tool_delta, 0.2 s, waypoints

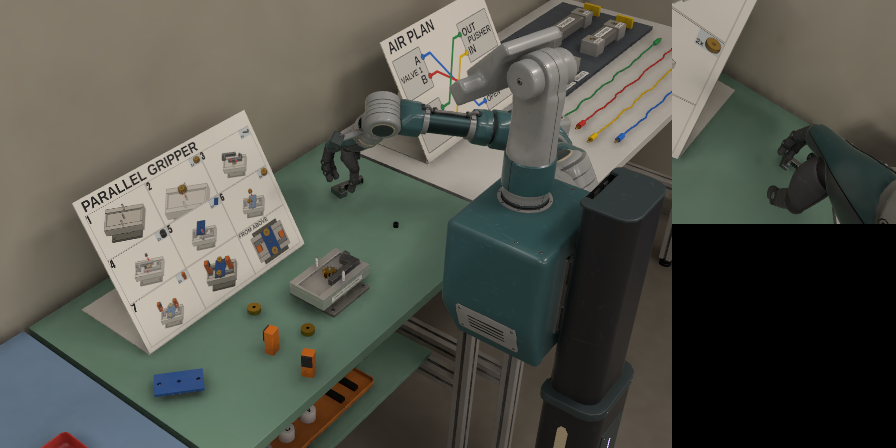R 9 1079 1650, 0 100 -1, -64 1 77, 45, tips 15 17 125, 24 77 126, 7 77 126, -10 41 66, -21 39 59. Base. Camera 1162, 0 59 81, 100 0 0

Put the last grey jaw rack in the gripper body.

R469542507499500505501t500500500i500500500m500499500r500500500l500500499 B500500500
